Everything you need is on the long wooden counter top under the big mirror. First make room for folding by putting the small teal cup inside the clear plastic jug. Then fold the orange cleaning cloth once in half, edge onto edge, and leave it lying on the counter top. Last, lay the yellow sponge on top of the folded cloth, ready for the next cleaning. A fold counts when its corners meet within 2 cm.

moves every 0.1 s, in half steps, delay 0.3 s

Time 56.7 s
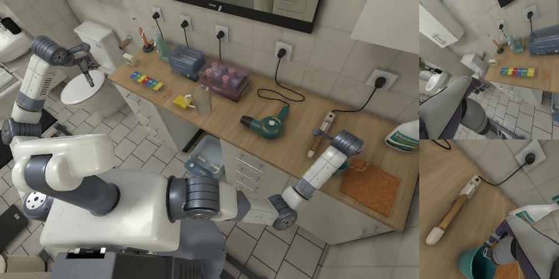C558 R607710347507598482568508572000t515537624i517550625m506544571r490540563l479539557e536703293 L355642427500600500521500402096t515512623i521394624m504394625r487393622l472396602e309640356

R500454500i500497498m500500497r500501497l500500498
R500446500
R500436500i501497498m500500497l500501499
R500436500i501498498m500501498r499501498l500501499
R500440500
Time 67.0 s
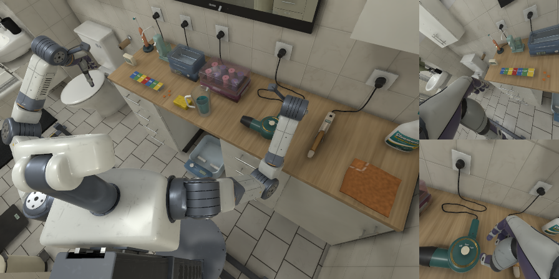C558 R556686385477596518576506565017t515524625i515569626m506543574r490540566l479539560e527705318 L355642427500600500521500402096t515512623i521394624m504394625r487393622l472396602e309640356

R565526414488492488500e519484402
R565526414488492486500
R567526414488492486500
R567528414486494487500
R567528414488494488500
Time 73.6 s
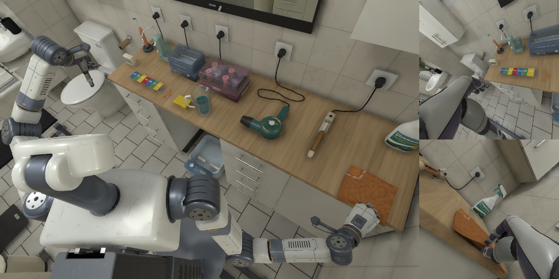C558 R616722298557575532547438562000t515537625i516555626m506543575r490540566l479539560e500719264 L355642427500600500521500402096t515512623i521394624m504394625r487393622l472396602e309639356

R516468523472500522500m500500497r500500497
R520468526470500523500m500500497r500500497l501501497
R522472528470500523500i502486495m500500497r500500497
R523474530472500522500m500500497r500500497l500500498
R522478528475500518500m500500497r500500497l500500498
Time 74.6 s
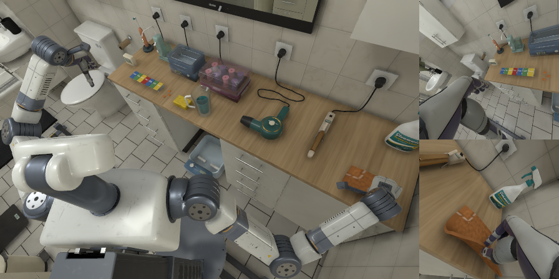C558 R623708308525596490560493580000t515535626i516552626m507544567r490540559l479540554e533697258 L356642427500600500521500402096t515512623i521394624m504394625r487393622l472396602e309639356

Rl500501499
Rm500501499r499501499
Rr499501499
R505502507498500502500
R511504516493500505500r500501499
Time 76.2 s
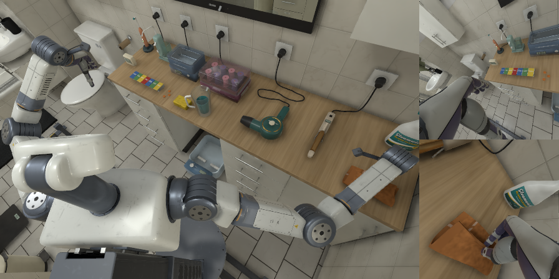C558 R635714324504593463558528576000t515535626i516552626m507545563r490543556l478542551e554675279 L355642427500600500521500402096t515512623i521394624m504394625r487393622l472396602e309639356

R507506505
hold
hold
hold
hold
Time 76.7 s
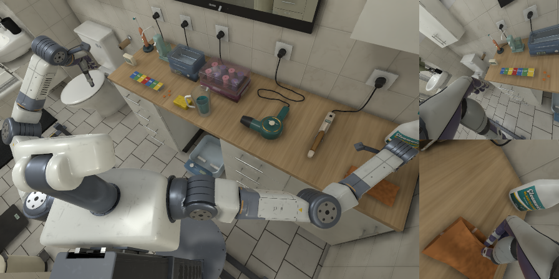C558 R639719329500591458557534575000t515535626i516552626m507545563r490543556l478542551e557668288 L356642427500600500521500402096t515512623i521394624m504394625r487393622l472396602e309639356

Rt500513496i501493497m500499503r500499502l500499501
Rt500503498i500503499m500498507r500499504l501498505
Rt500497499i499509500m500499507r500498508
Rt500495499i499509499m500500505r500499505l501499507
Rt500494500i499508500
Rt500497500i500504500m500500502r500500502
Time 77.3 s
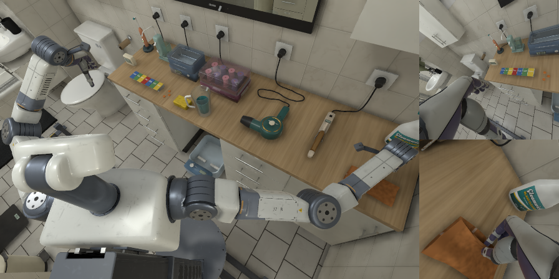C558 R639719329501591458557534575000t515536625i516554626m507544566r490542558l478540552e557669288 L356642427500600500521500402096t515512623i521394624m504394625r487393622l472396602e309639356

Ri500501500m500500502r500500502
R500498502t500494500i500506500m500500502r500500502
R501490504502500498500t500493500m500500502r500500502
R503480507505500495500
R503472509509500493500t500498500i499502500
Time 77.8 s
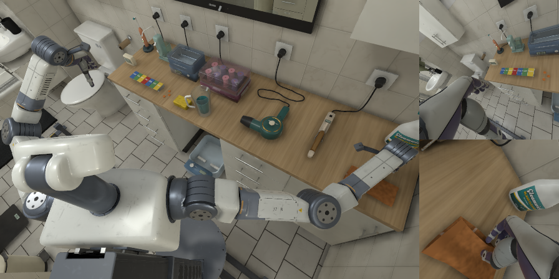C558 R639719328501591458557534575008t515531624i516563625m507544572r490540564l479539559e557669288 L355642427500600500521500402096t515512623i521394624m504394625r487393622l472396602e309639356

R497468516511498494500t500495500i499506500
R484468526513496494500t500483500i500518500
R464474534513494494500t500476500i500524500
R440478543517494495500
R422480552519492493500i500509500
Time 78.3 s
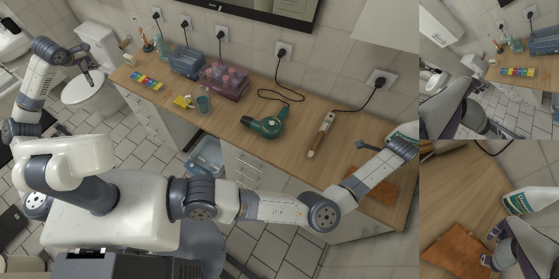C558 R639713332505593464558527577021t515522624i515572625m507544574r490540566l479539559e556670286 L356642427500600500521500402096t515512623i521394624m504394625r487393622l472396602e309639356

R411480558521490493500
R407482561521488495500
R406482563521488495500
R406482563523488496500
R406480563523488496500
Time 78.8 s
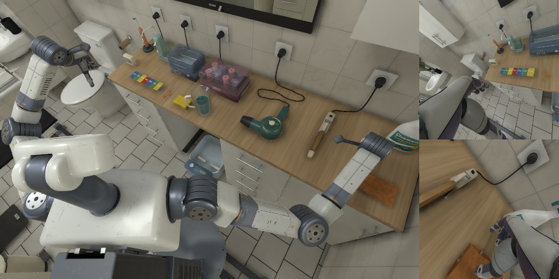C558 R622708344513597480553510584054t515500624i515594625m507544574r490540566l479539559e550682279 L355642427500600500521500402096t515512623i521394624m504394625r487393622l472396602e309639356

R406482563523488496500e475534494
R406482565521488495500
R406482565523488496500
R406480563523490496500
R407482561523490494500
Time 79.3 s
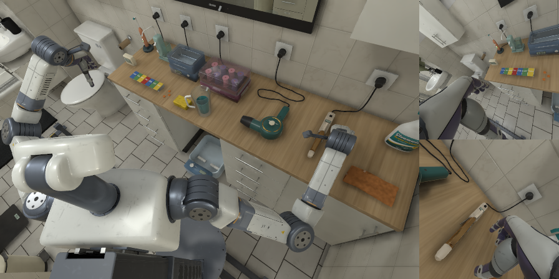C558 R598703361519598501544491589054t515500624i515594625m507544574r490540566l479539559e543693276 L355642427500600500521500402096t515512623i521394624m504394625r487393622l472396602e309639356

R406482563521488493500
R406482563521488495500
R408482562523488496500
R408482562523488494500
R407482561521488493500
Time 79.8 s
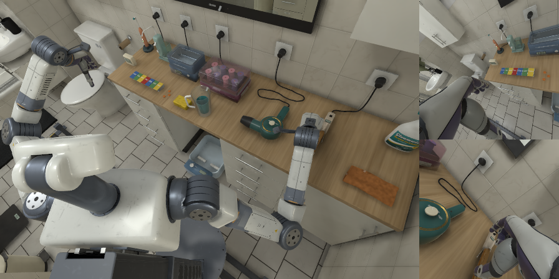C558 R574698378523595521534471589054t515500624i515594625m507544574r490540566l479539559e536701278 L355642427500600500521500402096t515512623i521394624m504394625r487393622l472396602e309639356

R407482561521488495500
R403482559519490495500
R401482556517492495500
R398482552515494496500
R397482547511496498500
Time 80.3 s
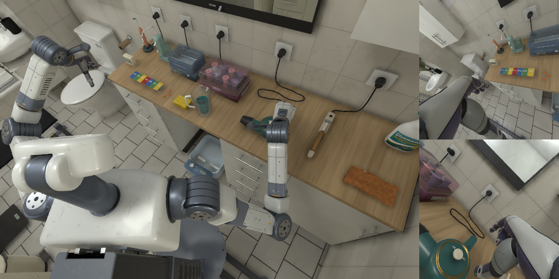C558 R553694392525589539525455586054t515500624i515594625m507544574r490540566l479539559e530707284 L355642427500600500521500402096t515512623i521394624m504394625r487393622l472396602e309639356

R396480541506498499500
R392480537504500499500
R391480532500502500500
R390478528498504502500
R389478522493506503500
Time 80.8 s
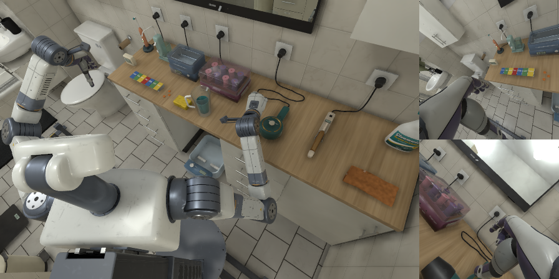C558 R527689406525583550519445581054t515500624i515594625m507544574r490540566l479539559e522714298 L356642427500600500521500402096t515512623i521394624m504394625r487393622l472396602e309639356

R386480517491508503500
R386480517489508502500
R385480519488508502500
R390482526487508504500
R389486534487508504500
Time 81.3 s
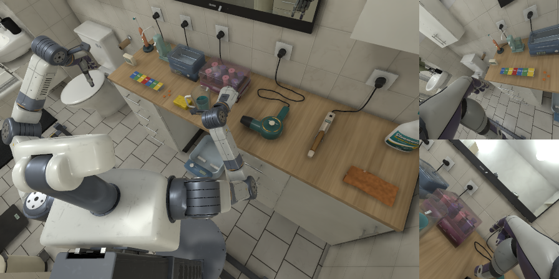C558 R496683412527585545524448582054t515500624i515594626m507544574r490540566l479539559e507717320 L356642427500600500521500402096t515512623i521394624m504394625r487393622l472396602e309639356

R393488543487506504500
R394492549485502504500
R401494558485502506500
R402498563487500506500e443446559
R406500567489500506500e471434564
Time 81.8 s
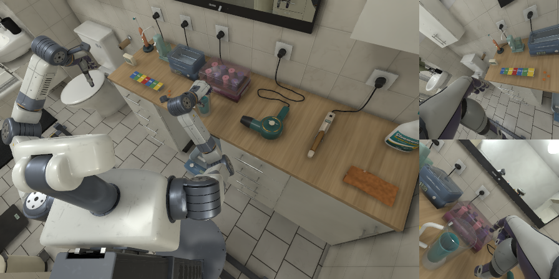C558 R468679420527590534531458585054t515500624i515594626m507544574r490540566l479539559e484711341 L355642427500600500521500402096t515512623i521394624m504394625r487393622l472396602e309639356

R409508570487502506500e485424566
R417528569487508508500e484426558
R428548569487516508500e480428549
R443568561487522508500e477436539
R460578554487526508500e475444528
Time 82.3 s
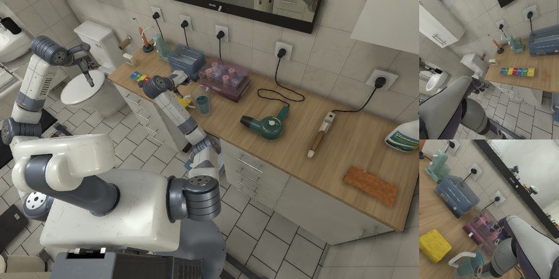C558 R444680436524595522534471589054t515500624i515594626m507544574r490540566l479539559e471696357 L356642427500600500521500402096t515512623i521394624m504394625r487393622l472396602e309639356

R475578542488526508500e478452523
R484566534493522507500e481458517
R492548523495516505500e486468512
R494530513497510506500e489480506
R497514506
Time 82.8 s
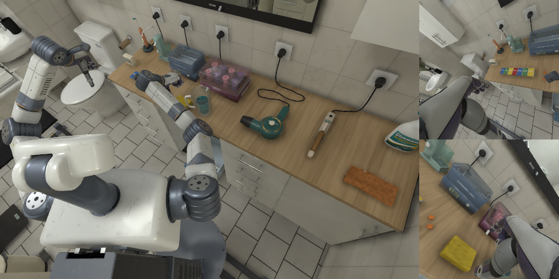C558 R432697449522597506553483583054t515500624i515594626m507544574r490540566l479539559e464680367 L355642427500600500521500402096t515512623i521394624m504394625r487393622l472396602e309640356

R500506502
hold
hold
hold
R500516500e506502501
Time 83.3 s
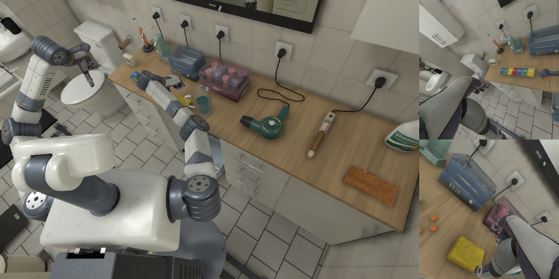C558 R431702451519598503559486580054t515500624i515594626m507544574r490540566l479539559e462675369 L356642427500600500521500402096t515512623i521394624m504394625r487393622l472396602e309639356

R500534500500498500500e512504500
R502552500e518504501
R502562500500498500500e518502501
R502564500500498500500e514504500
R502558500e508504499
R500548500e504504499
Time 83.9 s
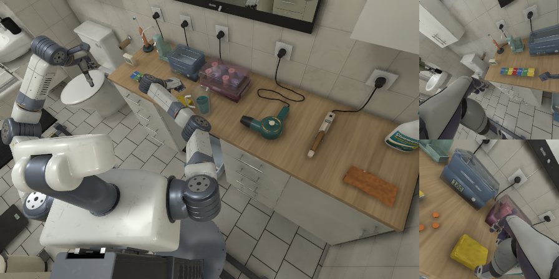C558 R431708451519598503558486580054t515500624i515594626m507544574r490540566l479539559e464676369 L355642427500600500521500402096t515512623i521394624m504394625r487393622l472396602e309639356

R500534500e500502500
R500518500
hold
hold
Rt500506500i500495500
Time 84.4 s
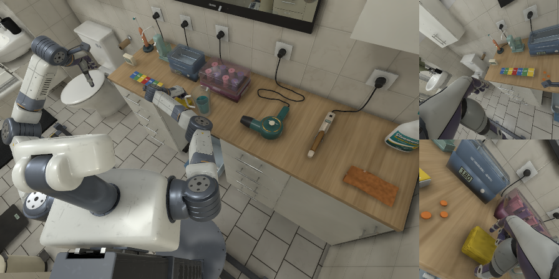C558 R431722451520598504557486581054t515500624i515594626m507544574r490540566l479539559e466676369 L355642427500600500521500402096t515512623i521394624m504394625r487393622l472396602e309640356

Rt500512500i500489500
Rt500512500i500489500
Rt500511500i500489500
Rt500501500i500498500
Rt500505500i500494500m500500499r500500499l500500499
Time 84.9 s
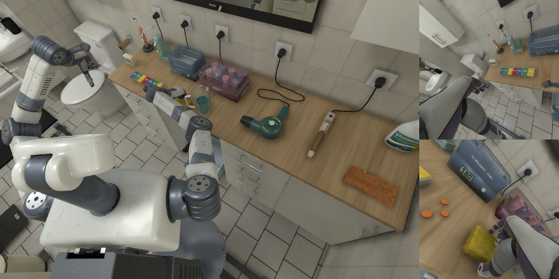C558 R431723451519598504557486581042t515508624i515586626m507544574r490540566l479539559e466677369 L356642427500600500521500402096t515512623i521394624m504394625r487393622l472396602e309639356

Rt501510499i501490499m500500497r500500497l500500497
Rt501512499i501488499
R500498500t501513499i501488499m500500497r500500497
R500488500t501512499i501489499m500500497r500500497l501501498e505488507
R498472500t501512498i501489498m500500497l501501498e510474512
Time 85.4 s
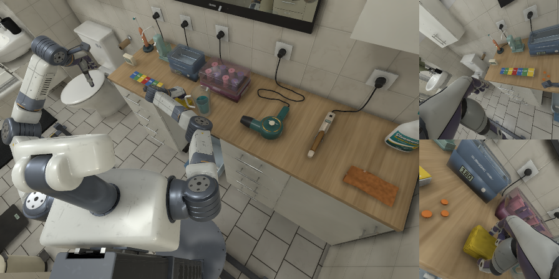C558 R431722451519598504557486581031t515515624i515578625m507544572r490540564l479540558e466677369 L355642427500600500521500402096t515512623i521394624m504394625r487393622l472396602e309639356

R498454502502500498500t500509499i500491499m500500497r500500497l501501498e513462516
R495442503507498495500t500506499i500494499m500500497l500500498e511458518
R489434504512498490500t499504500i500496500m500500497r500501498l500500498e505450517
R481430505516498489500t500504500m500500499e497446516
R481434505516498489500t500503500i501497500m500500501r500501501l500500501e494448513
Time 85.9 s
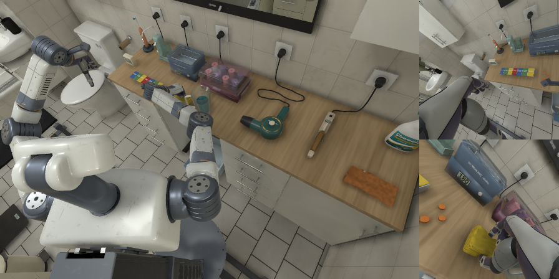C558 R431717451520598504557485581022t516521624i515572625m507544568r490540560l479541555e467672371 L356642427500600500521500402096t515512623i521394624m504394625r487393622l472396602e309639356

R483444505514496488500i500496499m500500503l500500502e494452509
R489460504510498491500i500496499m500500504r500500503l500499503e491466507
R493474503507500495500t500504499i500496499e495474503
R498486502505500497500m500500503r500499503l500499502
Ri500496500
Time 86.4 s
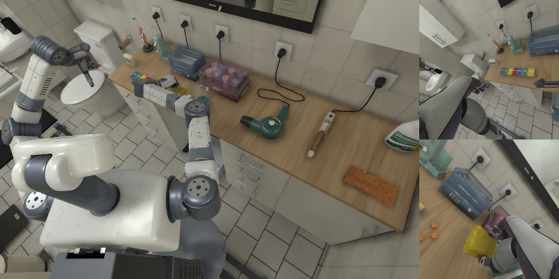C558 R427700453529594518552469579025t515519625i515575626m507544567r490541560l479540554e467660374 L355642427500600500521500402096t515512623i521394624m504394625r487393622l472396602e309639356

Rt500504500m500500502l501500501
Rl501500501
Rr500500501
R500492498498498502500i501496499m500500501l500500501
R501476492498492502500
R507456485495486503500
R510436475493480503500
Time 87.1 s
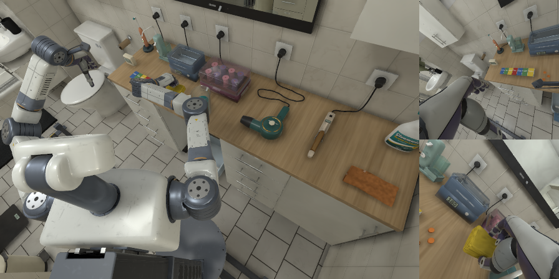C558 R427698453531593520552465578027t515518625i514576626m507544572r490540563l479539557e467656375 L356642427500600500521500402096t515512623i521394624m504394625r487393622l472396602e309640356

R524424466493476503500
R541422452495476503500
R561438441500480502500e609474490
R578460432504488501500e617484479
R589484430507494497500
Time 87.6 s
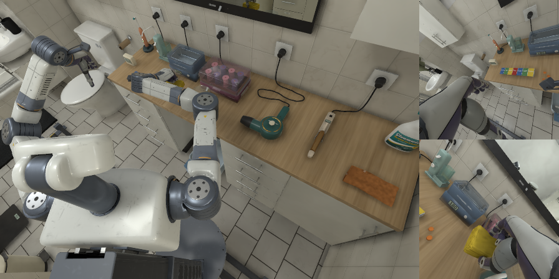C558 R429686449526594521542470586027t515518625i515576625m507544572r491540564l479539558e479652376 L355642427500600500521500402096t515512623i521394624m504394625r487393622l472396602e309640356

R595496429509498495500
R597502431509500495500
R599502431509502497500e600506450
R600502436508504501500e599500442
R605502443507506505500
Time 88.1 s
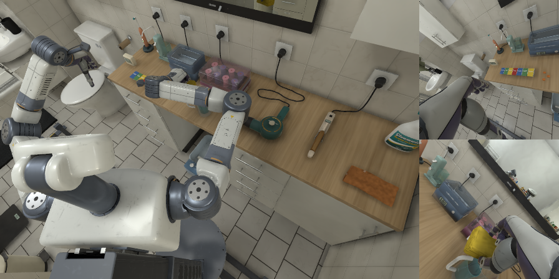C558 R448676433524593528532465588027t515518625i515576625m507544572r491540564l479539558e507649370 L356642427500600500521500402096t515512623i521394624m504394625r487393622l472396602e309639356

R610502452506510513500
R614504462503514521500
R614502473500516526500e592498400
R612502482499518532500e578488400
R605500489498520534500
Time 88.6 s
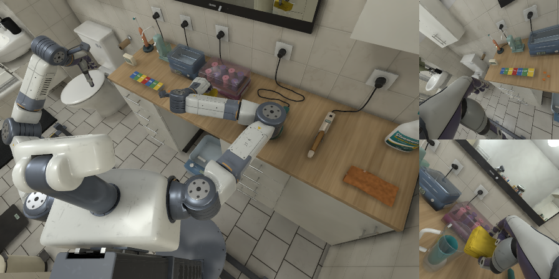C558 R474676418522591534537460584027t515518625i515576625m507544572r491540564l479539558e533651354 L355642427500600500521500402096t515512623i521394624m504394625r487393622l472396602e309640356

R603502493496520534500
R603502493496520534500
R609504490498520536500
R612506482498518534500
R616508475497516530500
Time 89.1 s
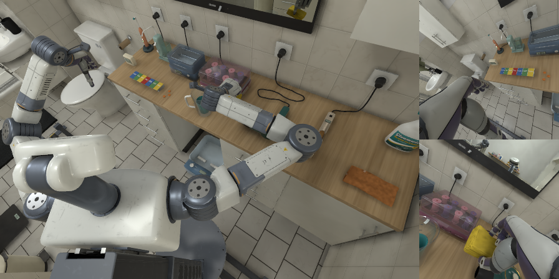C558 R500677413502595531558474577027t515518625i515576625m507544572r491540564l479539558e551649330 L356642427500600500521500402096t515512623i521394624m504394625r487393622l472396602e309640356

R613510466496514524500
R612512460495512519500
R607514455494510513500
R604516451495508507500
R599520442493504503500
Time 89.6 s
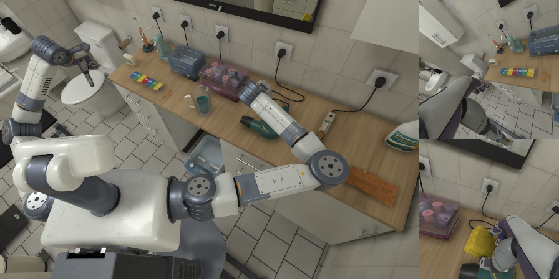C558 R528679408481594529574494567027t515518625i515576625m507544572r491540564l479539558e560645305 L356642427500600500521500402096t515512623i521394624m504394625r487393622l472396602e309640356

R594522435494500497500
R589522432493498493500e492478426
R585522427494496489500
R583524427492494487500
R584526425492494485500
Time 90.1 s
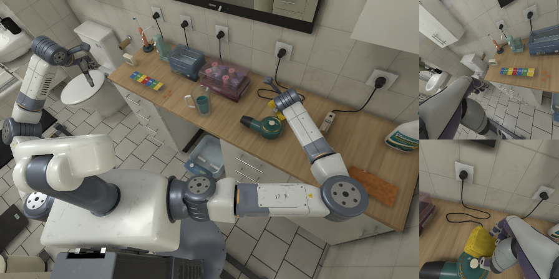C558 R554683395476594526577502563027t515518625i515576625m507544572r491540564l479539558e561638284 L356642427500600500521500402096t515512623i521394624m504394625r487393622l472396602e309640356

R584524425492494485500
R584524423492494485500
R582524423492494485500e482488450
R582524425494494485500e483492457
R581524427494494485500
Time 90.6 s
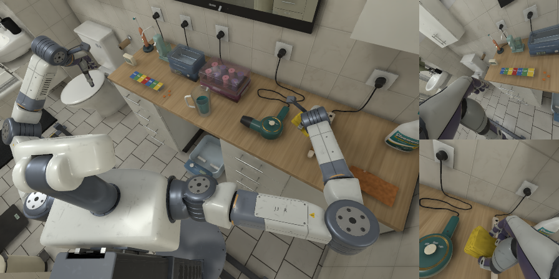C558 R576689376486597519574497567027t515518625i515576625m507544572r491540564l479539558e557632268 L356642427500600500521500402096t515512623i521394624m504394625r487393622l472396602e309640356

R584526425492494485500
R582524425492494485500
R582524425492494485500
R582524423492494485500
R582524425492494485500
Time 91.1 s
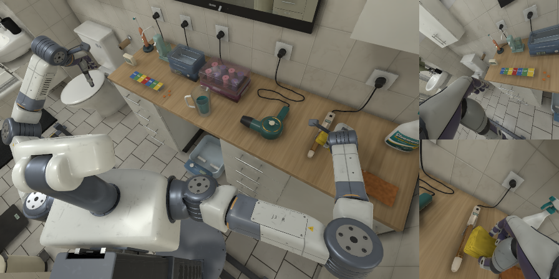C558 R597696356499599513570492571027t515518625i515576625m507544572r491540564l479539558e553628258 L356642427500600500521500402096t515512623i521394624m504394625r487393622l472396602e309640356

R581524427492494485500e496522485
R579524428492494487500
R572522435494494487500
R560518445496494489500
R545514459495496491500
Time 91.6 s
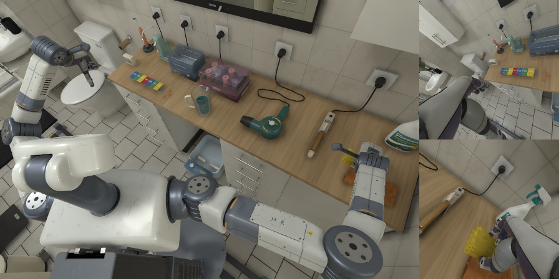C558 R618702337511599506564488576027t515518625i515576625m507544572r491540564l479539558e551629254 L355642427500600500521500402096t515512623i521394624m504394625r487393622l472396602e309640356

R531510473497498493500
R517506485
R505500493498500498500
R501500496
hold
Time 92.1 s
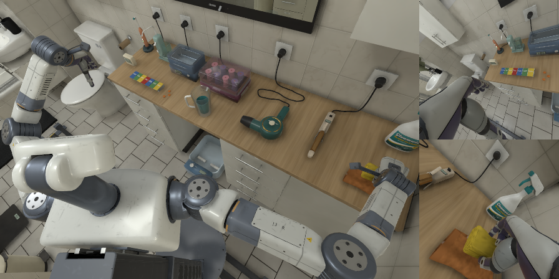C558 R633706325519598503560486579027t515518625i515576625m507544572r491540564l479539558e551637252 L356642427500600500521500402096t515512623i521394624m504394625r487393622l472396602e309640356

hold
R502514502
R502528502
R502538502
R502542502
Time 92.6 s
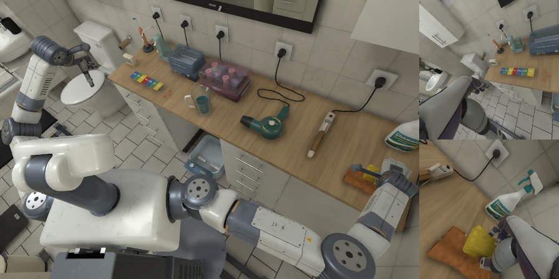C558 R633706324520598503560486579027t515518625i515576625m507544572r491540564l479539558e551638252 L355642427500600500521500402096t515512623i521394624m504394625r487393622l472396602e309640356

R500540502
R500534500
R500528500
R500522502
R500514500
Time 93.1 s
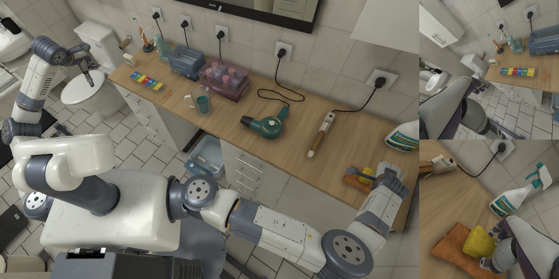C558 R634715324520598503560486579027t515518625i515576625m507544572r491540564l479539558e553641254 L356642427500600500521500402096t515512623i521394624m504394625r487393622l472396602e309640356

hold
hold
R500500500
hold
Rt500503499i500497500r500500501
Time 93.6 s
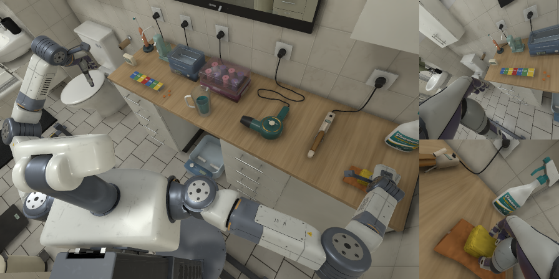C558 R634720324520598503560486579027t515518625i515576625m507544572r491540564l479539558e553643255 L355642427500600500521500402096t515512623i521394624m504394625r487393622l472396602e309640356

Rt500497500i500503501m500500501l500500501
Rt500490500i500510500m500500502r500500501
Rt500489500i500510500r500500501l500500501
Rt501491499i501508499
hold
Rt500499500i500501500
hold
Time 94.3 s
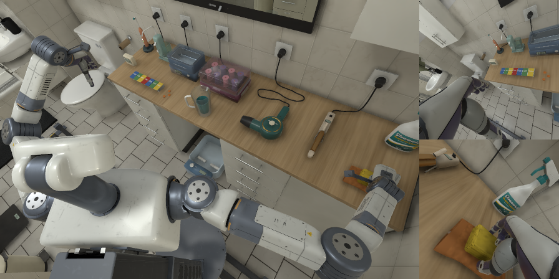C558 R634720324520598503560486579042t515508625i515587626m507544574r491540566l479539559e553643255 L355642427500600500521500402096t515512623i521394624m504394625r487393622l472396602e309640356

R500492500t500495500i500505500
R500480500
R498464498t500495500
R494446499
R485434495
R469426489
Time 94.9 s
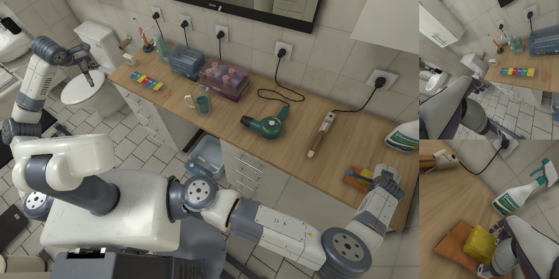C558 R634718324520598503560486579052t515501624i515593625m507544574r491540566l479539559e553642255 L356642427500600500521500402096t515512623i521394624m504394625r487393622l472396602e309640356

R452426482
R437426477
R433432478
R439442479
R452456484
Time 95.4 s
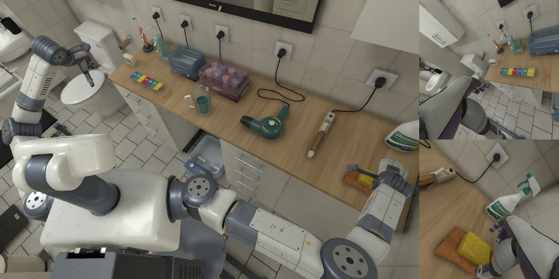C558 R628702322520598502560486579055t515499624i515594625m507544574r491540566l479539559e548632248 L356642427500600500521500402096t515512623i521394624m504394625r487393622l472396602e309640356

R467468488
R481482495
hold
hold
hold
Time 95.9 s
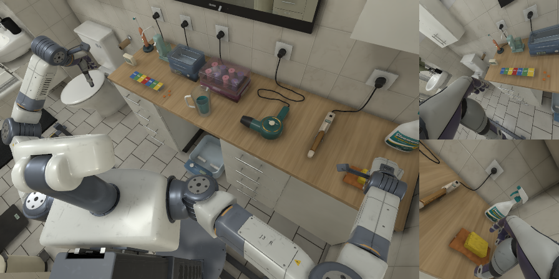C558 R614689317520598502560486579055t515499624i515594625m507544574r491540566l479539559e539621238 L355642427500600500521500402096t515512623i521394624m504394625r487393622l472396602e309640356

hold
R500500500
hold
hold
hold
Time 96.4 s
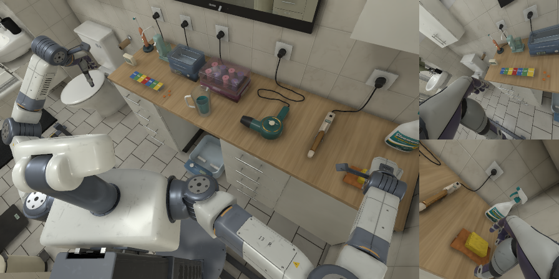C558 R613688317520598503560486579055t515499624i515594625m507544574r491540566l479539559e538621237 L356642427500600500521500402096t515512623i521394624m504394625r487393622l472396602e309640356

hold
hold
hold
hold
